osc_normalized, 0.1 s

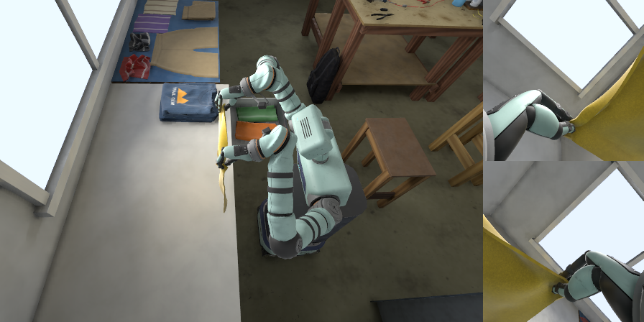R 505 -104 1284, 37 1 -93, 93 1 37, 0, tips 13 32 104, 17 40 105, 3 39 106. L 503 127 1281, 38 1 -93, -93 -1 -38, 0, tips 13 -32 105, 19 -42 106, 3 -39 105. Base. Camera 514 521 1932, -9 -53 -85, -100 7 6

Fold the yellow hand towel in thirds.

[0.000, 0.000, 0.000, 0.000, 0.000, 0.000, 1.00, 0.000, 0.000, 0.000, 0.000, 0.000, 0.000, 0.000, 0.000, 0.000, 0.000, 0.000, 0.000, 0.000, 0.000, 0.000, 1.00, 0.000, 0.000, 0.000, 0.000, 0.000, 0.000, 0.000, 0.000, 0.000, 0.000, 0.000, 0.000]
